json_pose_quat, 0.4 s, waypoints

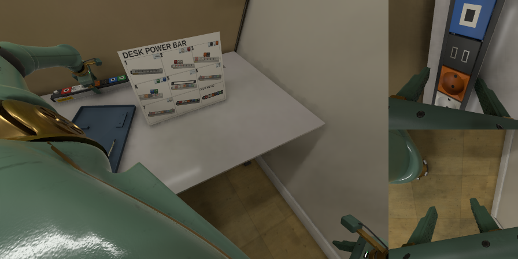R 346 -319 743, 0 0 -100, 96 -26 0, 58. L 333 840 787, 20 36 -91, -45 -79 -41, 79. Base. Head 37 56. Camera 177 43 1239, 45 34 -83, 60 -80 0
{"right": {"position": [0.346, -0.319, 0.743], "rotation": [0.001, -0.795, -0.607, 0.002], "gripper": 0.058}, "left": {"position": [0.333, 0.840, 0.787], "rotation": [0.202, -0.946, 0.250, -0.051], "gripper": 0.079}, "base": [0.000, 0.000, 0.000], "head": [0.650, 0.970]}

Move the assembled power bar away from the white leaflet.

{"left": {"position": [0.341, 0.857, 0.787], "rotation": [0.209, -0.944, 0.248, -0.054], "gripper": 0.078}}
